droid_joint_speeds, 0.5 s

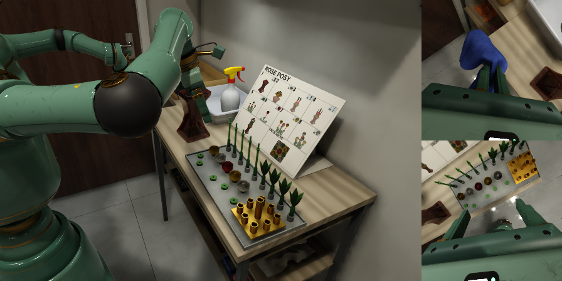R joints 122 64 -96 113 -134 117 -142, 494 -345 1086, 29 -17 -94, -50 -87 0, 94. L joints 97 37 -94 111 91 -113 139, 550 189 961, 49 25 -84, 45 -89 0, 11. Torso joints 291. Base. Camera 98 -852 1393, 54 65 -53, 77 -63 1

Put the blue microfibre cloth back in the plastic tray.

[0.00, 0.00, 0.00, 0.00, 0.00, 0.00, 0.00, 0.15, 0.00, 0.00, 0.00, 0.01, 0.00, 0.00, 0.00, 0.94, 0.000, 0.066, 0.016, -0.040]
